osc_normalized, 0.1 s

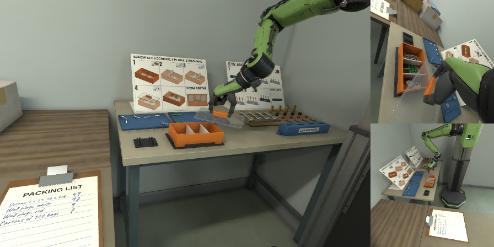R 250 -408 911, -11 -15 -98, 79 -62 1, 35, tips 15 12 125, 13 80 125, 6 45 63, -10 43 56. Base. Camera 661 248 1156, -35 -86 -37, -94 34 11

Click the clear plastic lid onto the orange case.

[0.059, 0.009, 0.009, -0.007, 0.009, 0.112, 0.58, 0.000, 0.000, 0.000, 0.000, 0.000, 0.000, 0.000, 0.000, 0.000, 0.000, 0.000, 0.000, 0.000, 0.000, 0.000]
